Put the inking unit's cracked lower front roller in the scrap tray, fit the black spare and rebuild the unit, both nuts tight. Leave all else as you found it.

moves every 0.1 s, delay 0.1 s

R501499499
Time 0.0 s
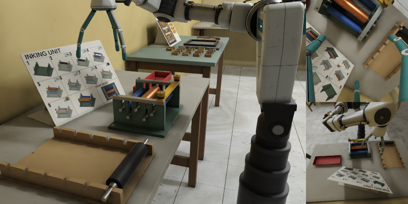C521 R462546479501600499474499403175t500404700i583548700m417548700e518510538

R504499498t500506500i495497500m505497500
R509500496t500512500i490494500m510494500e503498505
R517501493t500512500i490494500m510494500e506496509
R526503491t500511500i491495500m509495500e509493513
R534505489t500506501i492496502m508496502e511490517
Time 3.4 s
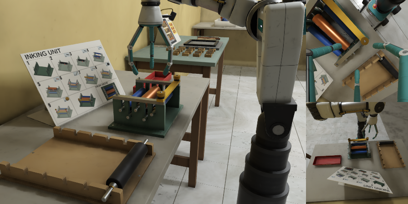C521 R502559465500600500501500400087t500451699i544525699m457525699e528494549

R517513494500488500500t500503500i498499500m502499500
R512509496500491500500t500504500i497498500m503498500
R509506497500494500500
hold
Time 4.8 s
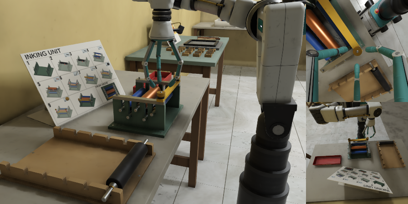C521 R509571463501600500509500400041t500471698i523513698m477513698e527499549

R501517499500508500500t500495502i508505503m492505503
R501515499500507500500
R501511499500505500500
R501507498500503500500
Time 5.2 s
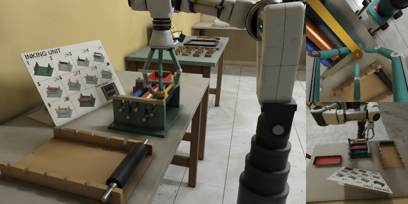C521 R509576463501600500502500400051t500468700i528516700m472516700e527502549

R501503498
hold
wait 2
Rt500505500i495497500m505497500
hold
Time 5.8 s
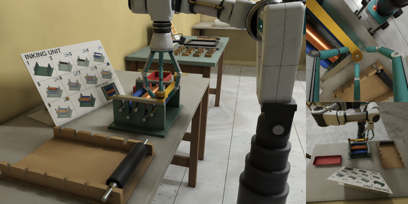C521 R509577463501600500501500400052t500468700i528516700m472516700e526503549

Rt500505500i495497500m505497500
Rt500505500i495497500m505497500
Rt500505500i495497500m505497500
Rt500505500i495497500m505497500
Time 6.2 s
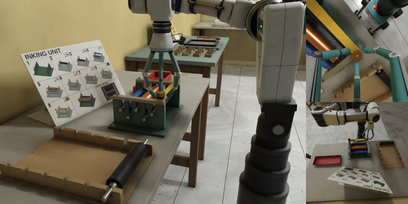C521 R509577463501600500501500400036t500475700i521512700m479512700e526503549

Rt500505500i495497500m505497500
Rt500505500i495497500m501499500
Rt500505500i499499500
Rt500505500
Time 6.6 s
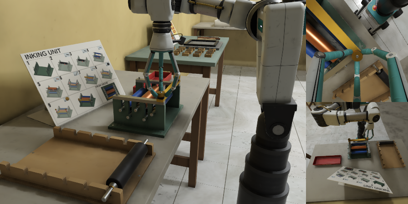C521 R509577463501600500501500400027t500482700i517510700m481511700e526503549

Rt500515495i480488492m522488492
Rt500530486i460477479m541477479
Rt500541478i447469465m554469466
Ri448469466m552468467
Rt500540481i449469467m550468468
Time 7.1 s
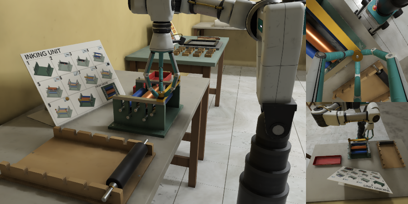C521 R509577463501600499501499400021t500485698i514510699m485511699e526503549

Rt500539481
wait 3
R501497499
hold
hold
R501497498501486500500
R501497498501472500500m549467468
R501498498500461500500
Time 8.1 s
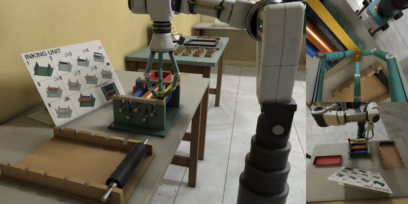C521 R509577463501600500516500401021t500484698i513511699m484509699e526504549

R501498498500459500500i452467468m551469468
R500497498500458500500e501503502
R500497498501458501500i455466469m554473468
R500497498501458501500
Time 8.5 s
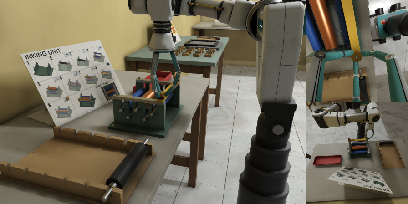C521 R509577463501600500563499422021t500484698i511511699m482507699e526505549

R500497497500458500500i456465469
R500497497500458500500
R501497497500459500500
R501498497500459501500
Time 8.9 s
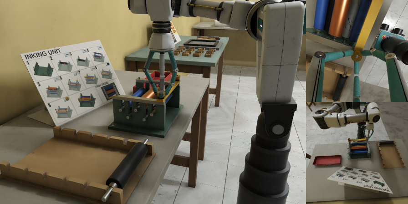C521 R509577463501600500595499470021t500483698i513509699m484508699e526507549

R501498497500458500500
R501497497500458500500i454465468m552472468
R502497497500458500500
R502497497500458501500e501501502
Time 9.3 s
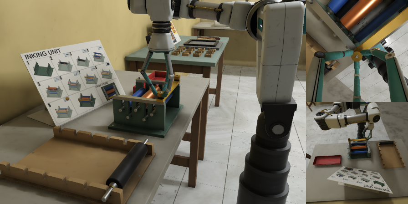C521 R509577462501600501599499515021t500483698i514508699m485509699e525509549

R502497498500460501500
R502497498501473500500i450469467m547470469
R501497499500487500500t500541481i448471467m544468470
Ri447473467m541465471
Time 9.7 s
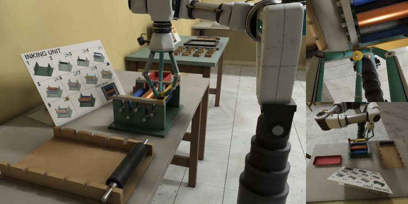C521 R509577462500600501587499550021t500483698i518505699m491513698e525509548

Ri446473467m540464472
hold
R501498499500496500500i446474467m539463471
R501498499500478500500
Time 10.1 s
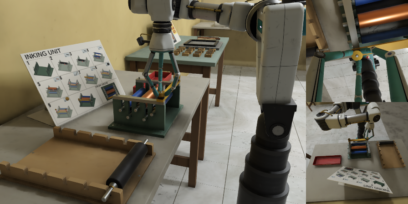C521 R509577462500600501586500551021t500483698i517505699m490512698e525510549

R501497499500457500500i446474467m539462471
R501497499500443500500
R501497498500438500500
R502497498500437500500i450470468m544465470e501504501
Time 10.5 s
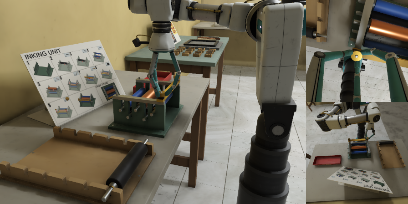C521 R509577463500600501541499591021t500483698i512510699m484508699e525512549

R503498497500436500500i453468468m547467469e501503501
R503498497500436500500i456466469m549469469
R503498498500436500500i457465469m551470468
R504498498500436500500
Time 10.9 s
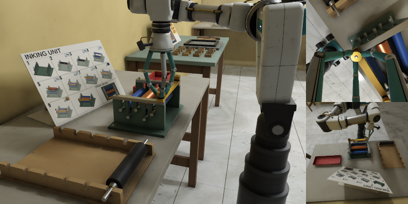C521 R508577462499600500464499593021t500483698i510510699m482506699e524513548

R504497499500436500500i458465469m550471469
R504497499500436500500
R503497499500436500500i457464469e502503502
R503497500501436500500
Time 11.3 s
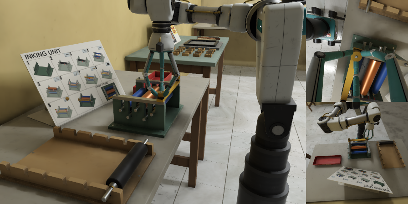C521 R508577462499600499408499539021t500483698i511510699m483507699e524515548

R503497500501436500500
R503497500501437499500i457463468m549471469
R502497500500437499500
R502497500500436499500
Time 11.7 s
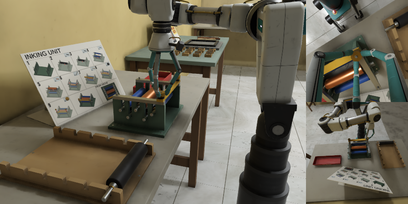C521 R509577462500600499408499462021t500483698i512509699m483507699e524517548

R502497500500440500500i458463469
R501497500501458500500
R501497500
hold
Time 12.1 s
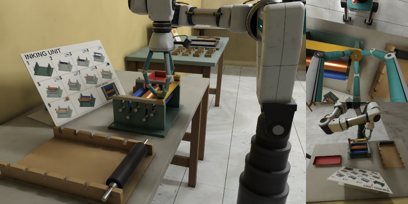C521 R509577462500600499442500418021t500482698i513508699m484508699e524518548

hold
hold
Rt500522492i476481487m526484488
Rt500499500i499500500m500500501
Ri501500500m499500500
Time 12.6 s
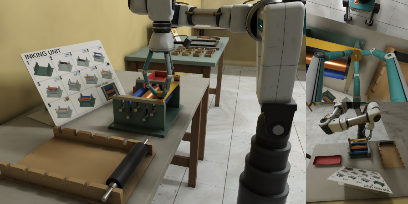C521 R509577462500600499443500418023t500482698i514509699m484509699e524518548

R501497500500500500500t500498500i501500500m499500500
Rt500498500i501500499m499500499
Rt500498500i501500499m498500499
Rt500493500i508504499m493504499
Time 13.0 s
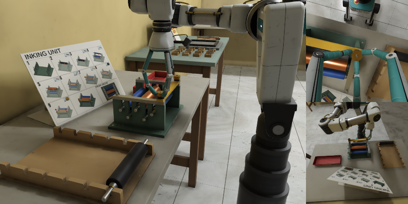C521 R509576462500600499443499418028t500479698i516511699m482510699e524518548

Rt500494501i510504500m494504500
Ri508503501
Ri502500501
R501499498500512500500t500499500e501497502
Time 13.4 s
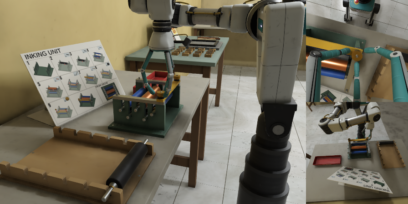C521 R509576462500600499443500418044t500473699i526515700m476514699e524518548

R501500498500534500500e502495502
R501500498500553500500
R500499499500562500500
R500500499500564500500
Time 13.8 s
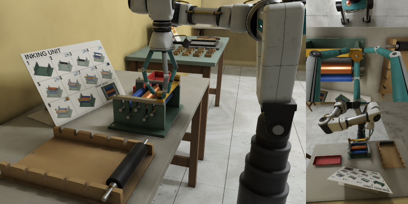C521 R509576462500600499413500450043t500472699i524514700m476514699e524516548

R500500499500565500500
R500499499500565500500
R501498499500565501500e502494503
R501499499500565501500e502493503
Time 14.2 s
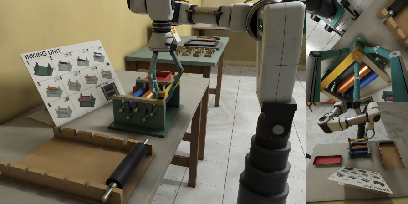C521 R509576462500600499404500528043t500472699i524514700m476514699e524515548

R501499499500565500500e502494503
R501499498500565500500e502496502
R501499499500565500500e503496502
R501499498500565500500e503496503
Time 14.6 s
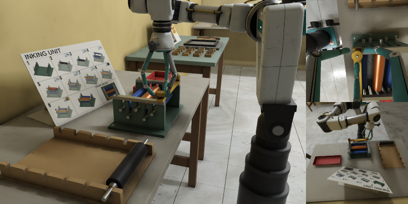C521 R509576462499600500455499589043t500472699i524514700m476514699e524513548

R501500499500565500500e503496503
R501499499500565500500e502495503
R501499499500565500500
R501499499500565500500
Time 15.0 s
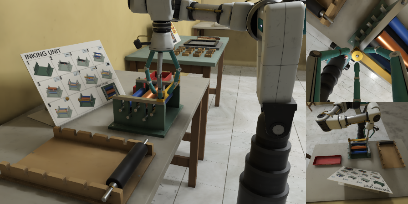C521 R509577462500600501534499594043t500472699i524514700m476514699e525511549

R500499499500565501500
R501499498500565500500
R501499498500565500500
R501499499500565500500
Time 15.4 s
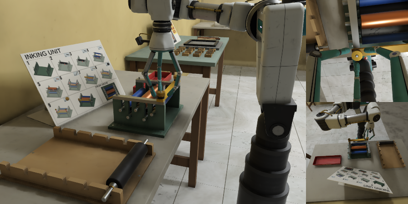C521 R509577462500600500592500540043t500472699i524514700m476514699e525509549

R501499499501565500500e502491501
R501499498500565500500e503490501
R501498498500565500500
R500499499500565500500
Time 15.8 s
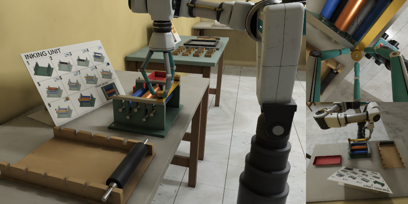C521 R509576462500600500592500461043t500472699i524514700m476514699e526506549

R500499499500564500500
R499499499500564500500
R500498499500565500500
R501498499500553500500e503492502
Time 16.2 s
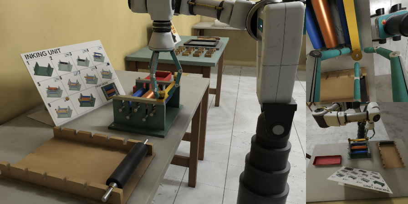C521 R509576462501600500536500407043t500472699i524514700m476514699e526504549

R501498499500531500500
R501499498500512500500
hold
hold
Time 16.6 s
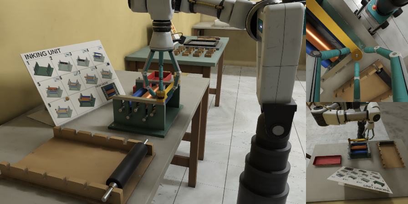C521 R509576462500600500499500400043t500472699i524514700m476514699e526502549

hold
hold
hold
R500500499
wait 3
R501499499t500502500i497498499m502499500
Rt500504500i495497499m504498500
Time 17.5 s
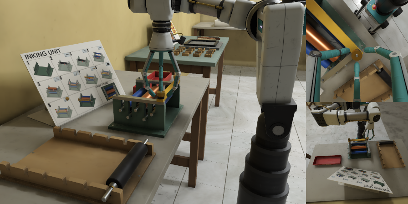C521 R508576462501600500499500400043t500472699i524514700m476514699e526502549

Ri495497500
Rt500504500i496498500m504498500
Rt500504500i496498500m504498500
Rt500504500i496498500
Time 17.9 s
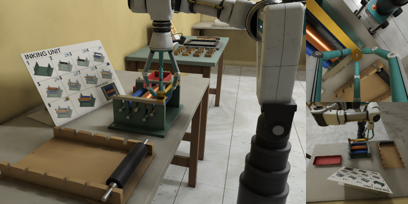C521 R509576462501600500499500400031t500478699i518510699m481511699e526502549

Rt500504500i496498500m503498500
Rt500504500i496498500m503498500
R501499499500497500500t500499500i501500500m504498500
R501500499500477500500t500504499i494496498m505497499
R501500499500455500500t500511496i484491494m514492495
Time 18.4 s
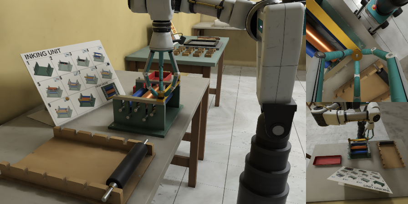C521 R509576462501600500502499400027t500480699i517510700m483510700e526503549

R501500499500440500500t500514495i482489493m517491493
R501499499500436500500
R501499499501435500500t500512496i485487493e500507502
R501499499501434500500i484487493m517491493e500505501
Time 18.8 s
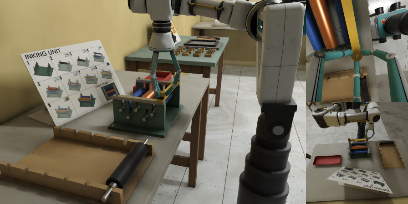C521 R509577462501600500567499426023t500482698i514510699m484509699e526506549

R501499499500434501500t500513496i484486493m518491493e501505502
R501499499500434500500t500514496i483486493m519491493
R501498499500434500500t500515495i481485492m520490492
R501498498500434500500t500516495m521490492
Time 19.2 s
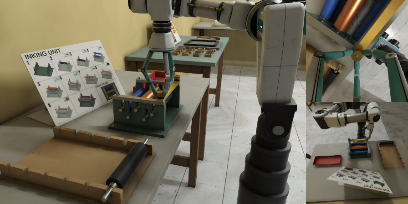C521 R509577462501600501600499499023t500482698i514510699m484509699e525508549

R501498498500434500500t500517495i480484491m522489491
R501498498500434500500i479483490
R501498498500434500500t500518494i478483490m522488491e501505501
R501498498500434500500e501504502
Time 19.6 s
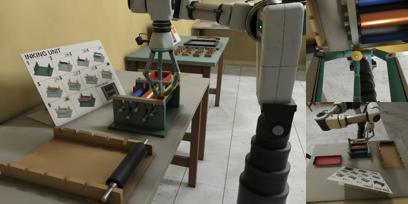C521 R509577462500600501569499573023t500482698i515509699m485509699e525511549

R501498498500434500500e501504502
R501498497500434500500e501506501
R501498497500434500500e501506502
R501498497500434500500
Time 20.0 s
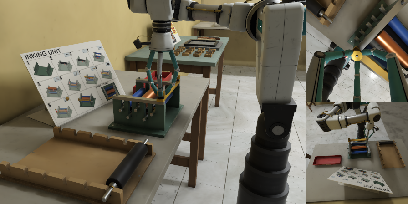C521 R509576463499600501493499600022t500482698i515510699m485509699e524512548

R501498498500434500500
R501498498500434500500
R501498498500434500500
R501498499500433499500
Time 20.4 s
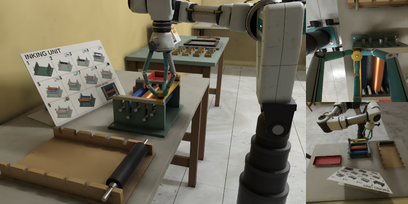C521 R509576462499600500422499563022t500482698i514510699m485509699e524515548

R501498499500433499500e502504503
R501498498500434500500t500517495i479482490m522487491
R502498498500434500500
R502498498500434500500
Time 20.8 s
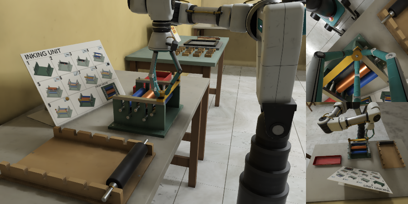C521 R508576462499600499401499485022t500482698i514510699m485509699e524516548

R502498498501434500500
R502498499501438500500
R502498499501457500500
R501498499500478499500
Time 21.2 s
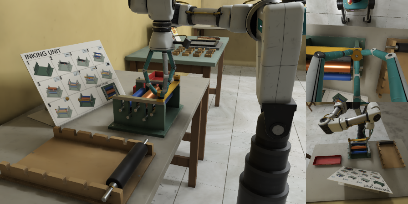C521 R509576462500600500441499419022t500482699i514510699m485509699e524518548

hold
R501498499500499500500i480481490
hold
Rt500513496i484486493m517490494
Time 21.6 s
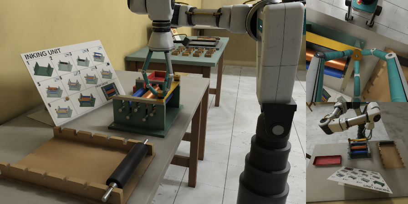C521 R508576462500600499450499413022t500482699i514509699m485509699e524518548

R502498499t500505499i494495498m506497498
Rt500499500i500501500m499500500
Rt500499500i501501500m499500500
Rt500498500i502501500m499501500
Rt500498500i502500500m499501500
Rt500494500i506503500m496503500
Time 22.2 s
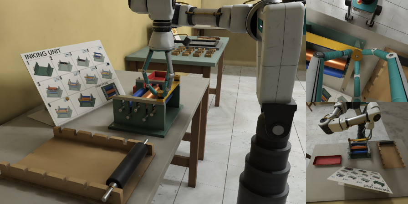C521 R509576462500600499450499413029t500479699i517511700m481511700e524518548

Rt500494500i507503500m494503500
hold
Rt500498501i503501500
R500499499500504500500
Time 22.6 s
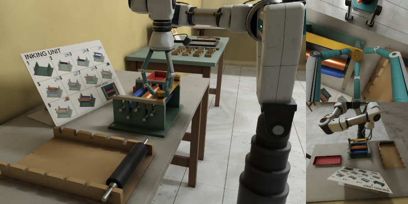C521 R509576462500600499450499413042t500473699i523514700m476514700e524518548

R500499499500523500500t500499500e502496502
R501499498500545500500
R501499498500559500500
R501499499500564500500
